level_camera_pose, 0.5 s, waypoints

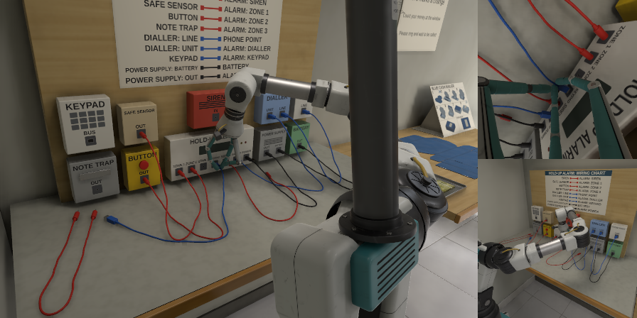R -42 444 996, -19 94 28, -53 -34 78, 12, tips 0 -19 167, 12 -5 197, -3 -6 195. Base. Camera 495, 2 39 92, 100 -5 0
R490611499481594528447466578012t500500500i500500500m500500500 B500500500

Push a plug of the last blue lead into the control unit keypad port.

R487611504481594529448465578006i491504498m511509498
